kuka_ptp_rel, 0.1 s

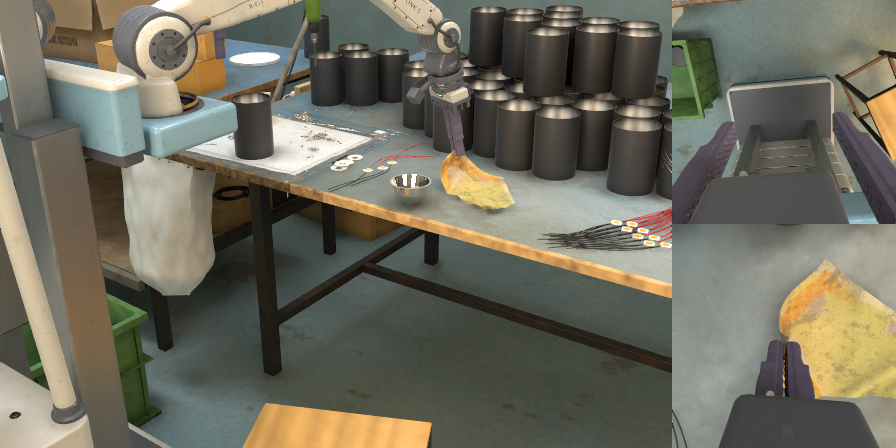R joints 19 68 61 -2 39 6, 862 -388 68, 19 -9 -98, -40 -92 0, 2. L joints -45 6 122 0 53 44, 508 -40 302, 0 0 -100, 0 -100 0, 80. Torso joints 729. Camera -540 -1202 623, 71 58 -41, 62 -78 -3

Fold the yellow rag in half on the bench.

R: PTP_REL {A1 1.49, A2 -0.75, A3 0.56, A4 0.48, A5 0.17, A6 -1.83}
R: GRIP(0.0)
